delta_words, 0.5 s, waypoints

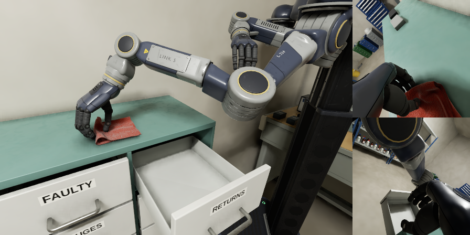R 234 112 600, -4 94 -34, -10 -34 -93, 41, tips 15 19 124, 21 75 125, 4 75 125, -13 75 122, -28 77 109. L -213 248 444, 1 100 1, 84 -2 54, 23, tips 15 -28 124, 21 -67 125, 4 -65 125, -12 -65 122, -28 -68 109. Camera 1285, 1 42 91, 100 -3 0

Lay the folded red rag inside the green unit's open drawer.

R right 0 close 1t500501500i500499500m500499500r500499500l500500500 L right 6 down 1 away 3 close 16t500492500i500507500m500510500r500510500l500510500
